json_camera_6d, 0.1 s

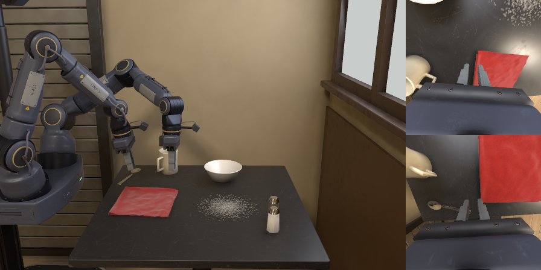R -264 113 1476, 19 92 34, -6 36 -93, 20. L -113 116 1466, -1 99 17, -6 17 -98, 20. Camera 1365, -1 -96 -29
{"right": {"position": [-0.264, 0.113, 1.476], "rotation": [0.980, -0.152, -0.125, -0.064, 0.355, -0.932], "gripper": 0.020}, "left": {"position": [-0.113, 0.116, 1.466], "rotation": [0.998, 0.018, -0.063, -0.065, 0.170, -0.983], "gripper": 0.020}}

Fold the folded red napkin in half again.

{"right": {"position": [-0.264, 0.118, 1.476], "rotation": [0.980, -0.153, -0.125, -0.064, 0.350, -0.935], "gripper": 0.020}, "left": {"position": [-0.113, 0.120, 1.465], "rotation": [0.998, 0.018, -0.063, -0.065, 0.180, -0.982], "gripper": 0.020}}
